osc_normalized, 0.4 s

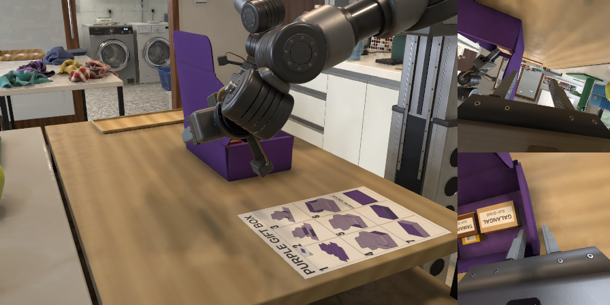R 503 -74 52, 46 2 -89, 5 -100 0, 33. L 674 213 130, 0 -91 -42, 99 5 -11, 66. Base. Camera 938 903 351, -38 -86 -33, -91 41 0

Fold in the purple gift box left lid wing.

[0.000, 0.001, -0.004, 0.007, -0.014, -0.002, 1.00, -0.002, -0.005, -0.001, 0.000, 0.000, 0.000, -0.20, 0.000, 0.000, 0.000]
